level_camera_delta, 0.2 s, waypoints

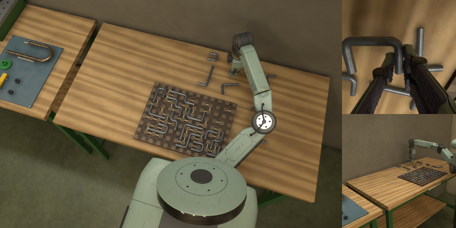R 276 1262 769, 0 100 0, -4 0 -100, 13. Base. Camera 1332, -3 92 39, 100 3 0

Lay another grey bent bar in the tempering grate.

R475500486500481500487 B500500500
